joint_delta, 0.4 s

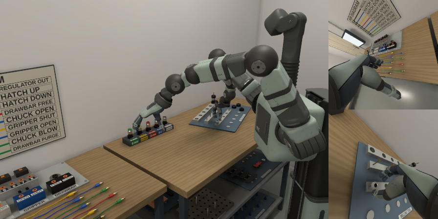R joints 135 33 -78 124 -39 25 0, 187 -606 921, -1 1 -100, 37 -93 -1, 37, tips 12 15 105, 20 64 105, 6 64 105, -8 34 55. L joints 153 1 31 91 32 -26 0, 570 72 1155, 0 0 -100, -100 0 0, 81, tips 13 10 103, 18 -89 104, 3 -89 105, -11 -90 102. Torso joints 741. Base. Camera 508 998 1579, 1 -94 -35, -100 0 -3

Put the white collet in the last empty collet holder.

R477536540486518534503501t500500500i500500500m500500500r500500500 L500500500500500500500500 B500500500
